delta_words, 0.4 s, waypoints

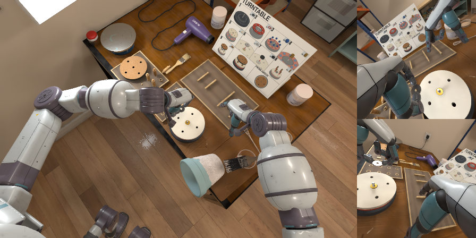R 209 841 304, -17 98 -4, -21 0 98, 85, tips 21 -14 152, 21 130 153, 9 54 93. L 1 821 347, -1 100 0, -73 0 -68, 13, tips 24 -34 134, 26 -79 136, 8 -55 82. Base. Camera 1695, -1 94 34, 100 1 0

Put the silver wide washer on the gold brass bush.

R open 1t500500501i500500500m500500500 L right 29 down 25 near 37 cw 4 close 4t500497498i500503498m500500503 B500500500
